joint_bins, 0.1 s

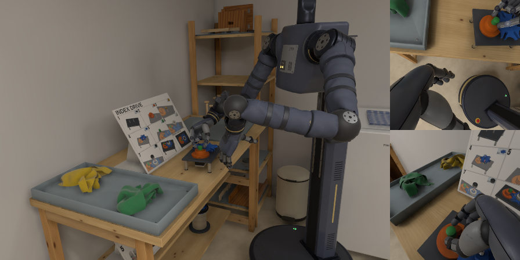R joints 20 21 -49 104 8 -48 85, 524 27 948, 14 69 -71, 98 -20 0, 13, tips 14 27 124, 15 64 126, 7 45 63, -9 42 57, -22 42 51. L joints 25 45 -20 96 78 -101 25, 425 265 999, -68 -35 -64, -73 27 63, 96, tips 15 12 123, 21 -106 124, 4 -106 125, -13 -107 122, -28 -104 102. Torso joints 826. Base. Camera 749 1161 1375, -17 -94 -30, -98 19 -5

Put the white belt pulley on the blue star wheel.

128 130 130 134 128 123 129 91 128 121 128 128 135 128 128 126 131 127 128 131 128 127 129 128 128 128 128 128 128 128 255 128 128 128 128 128 128 128 128 128 128 128 128 128 128 128 128 128 128 128
